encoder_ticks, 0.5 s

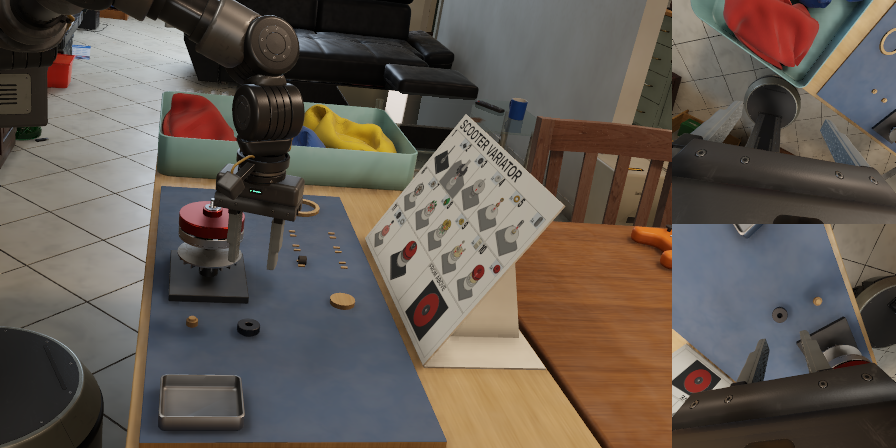R joints 5 119 -36 93 -58 28 42, 281 -715 131, 0 1 -100, -75 66 0, 44. L joints 150 -3 -113 102 -47 53 -156, 386 -28 324, 0 0 -100, 0 -100 0, 110. Torso joints 595. Base. Camera -190 -1580 623, 52 75 -40, 85 -52 13
2103,3407,1643,3109,1388,2368,2525,44,3758,2013,767,3213,1515,2650,277,110,595,0,0,2048

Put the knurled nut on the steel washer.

2031,3351,1613,3084,1487,2321,2314,44,3758,2013,766,3212,1514,2651,276,110,594,0,0,2048
